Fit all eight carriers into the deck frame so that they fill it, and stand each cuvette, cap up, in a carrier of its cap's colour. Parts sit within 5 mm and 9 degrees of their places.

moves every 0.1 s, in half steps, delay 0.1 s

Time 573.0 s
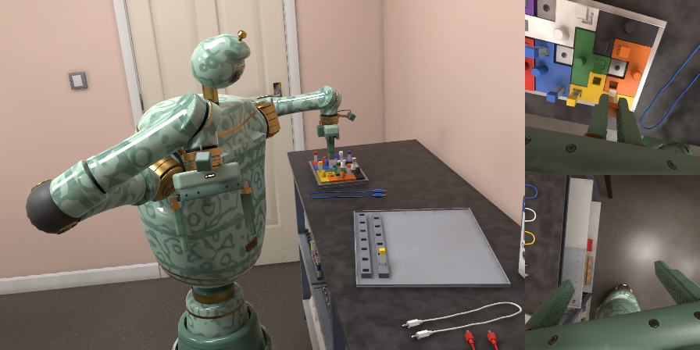C519 R472604465511595472407500464110e402583470 L551654720499600501505501400012e479606723

L500546500
L500544500
L500532500
L500520500
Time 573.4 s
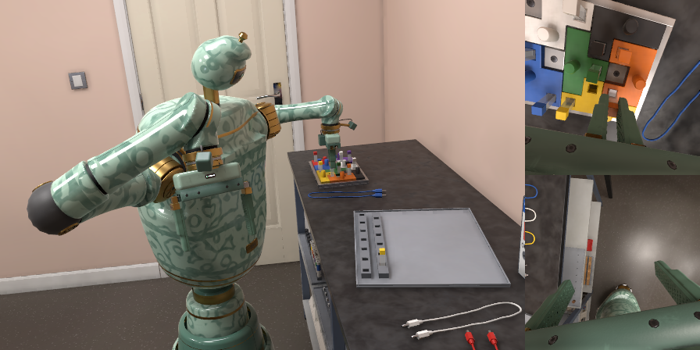C519 R472604465511595472407500464110e402583470 L551664719499600501505501400012e479611722

L499510502
hold
hold
hold
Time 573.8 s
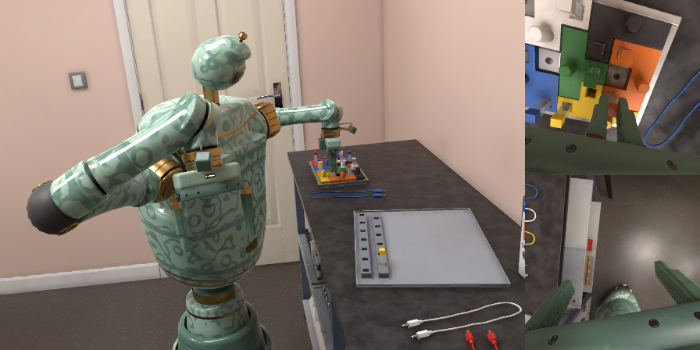C519 R472604465511595472407500464110e402583470 L551665720499600501505501400012e479612722

L500500500500500500516
hold
hold
hold
L500486500
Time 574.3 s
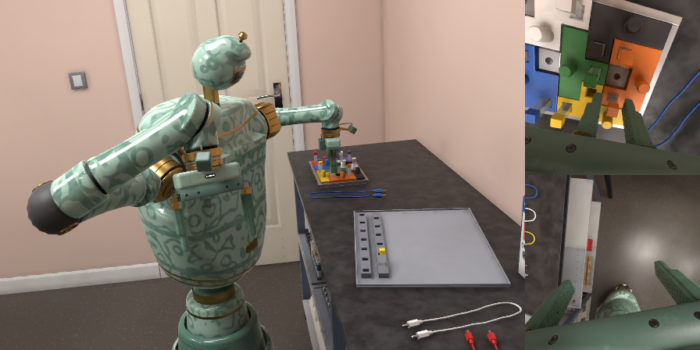C519 R472604465511595472407500464110e402583470 L551665720499600501505501400028e479612722

L500460500e497482503
L509446484e510474506
L525450453
L544466422500500500514
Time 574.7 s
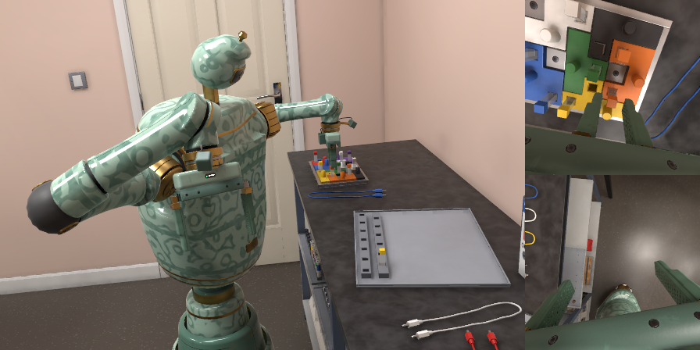C519 R472604465511595472407500464110e402583470 L552657717500600501505501400028e482607723

L557484401e581472507
L559494392499502502500e594482502
L560498388e606482494
L557500385e607480487
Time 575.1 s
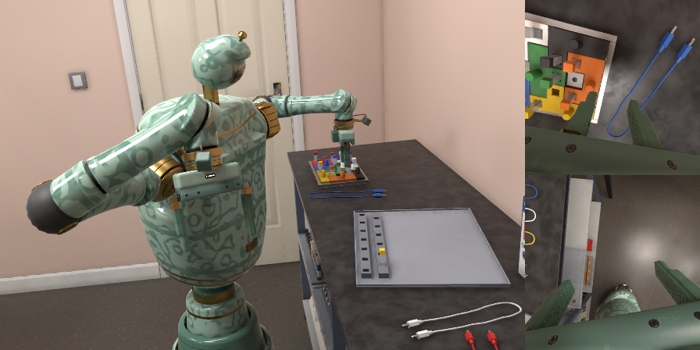C519 R472604465511595472407500464110e402583470 L564654697499600501505501400042e501601724

L556500384498502499500e612484475
L551498383498504499500e611484467
L546498383
L541498379498502499500
